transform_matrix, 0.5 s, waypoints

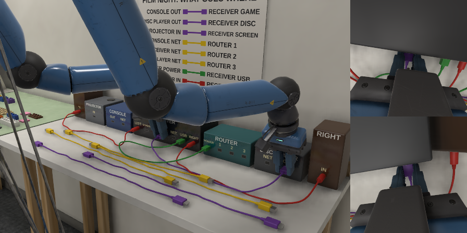R 556 -421 40, 32 1 -95, 2 -100 0, 19. L 555 1 41, 33 0 -94, 1 -100 0, 19. Base. Camera -264 -700 426, 75 59 -29, 62 -79 0
right matrix: 0.947 0.017 0.321 0.556 0.015 -1.000 0.008 -0.421 0.321 -0.003 -0.947 0.040; gripper: 0.019
left matrix: 0.944 0.005 0.330 0.555 0.005 -1.000 0.002 0.001 0.330 -0.001 -0.944 0.041; gripper: 0.019
base: 0.000 0.000 0.000

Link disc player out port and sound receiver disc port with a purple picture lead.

right matrix: 0.947 0.017 0.321 0.555 0.015 -1.000 0.008 -0.422 0.321 -0.003 -0.947 0.040; gripper: 0.034
left matrix: 0.944 0.005 0.330 0.554 0.005 -1.000 0.003 -0.001 0.330 -0.001 -0.944 0.041; gripper: 0.034
base: 0.001 0.000 0.001
